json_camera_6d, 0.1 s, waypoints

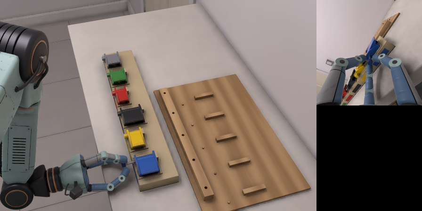R -89 145 895, 97 -20 17, 2 69 73, 18, tips 0 -17 146, 15 9 146, -14 9 146. Base. Camera 794, 0 -69 -73
{"arm": {"position": [-0.089, 0.145, 0.895], "rotation": [0.259, 0.700, -0.665, 0.018, 0.685, 0.728], "gripper": 0.018, "thumb": [0.000, -0.017, 0.146], "index": [0.015, 0.009, 0.146], "middle": [-0.014, 0.009, 0.146]}, "base": [0.000, 0.000, 0.000]}

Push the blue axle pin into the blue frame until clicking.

{"arm": {"position": [-0.096, 0.147, 0.893], "rotation": [0.260, 0.701, -0.665, 0.014, 0.685, 0.728], "gripper": 0.018, "thumb": [0.000, -0.017, 0.146], "index": [0.014, 0.008, 0.146], "middle": [-0.015, 0.009, 0.146]}, "base": [0.000, 0.001, 0.000]}
